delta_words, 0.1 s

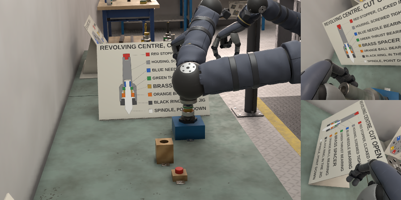R 277 392 1726, 0 100 0, -92 1 38, 47, tips 15 16 124, 24 78 126, 6 78 125, -10 40 66, -21 39 59. L 113 368 1497, 0 100 0, 68 0 -73, 20, tips 15 -28 124, 24 -63 126, 5 -63 125, -10 -43 56, -22 -42 51. Base. Camera 609, -1 31 95, 100 3 0

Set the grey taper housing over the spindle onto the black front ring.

R right 1 close 1t500500500i500500500m500500500r500500500l500500500 L right 1 down 19 near 1 tipaway 0 close 15t504471489i497518493m500513494r500500500l501500501 B500500500
